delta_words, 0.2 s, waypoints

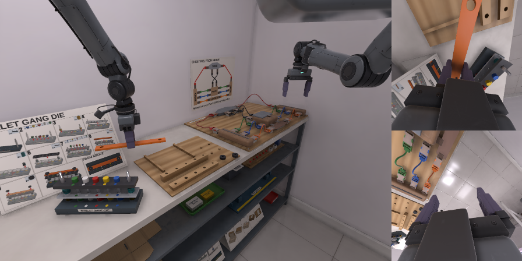R 501 232 962, 0 100 0, 100 0 -8, 94. L -256 334 653, 0 100 0, 25 0 -97, 26. Base. Camera 490, -1 40 92, 100 2 0

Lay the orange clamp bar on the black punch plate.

R right 0 L left 16 up 7 near 36 cw 6 close 26 B500500500
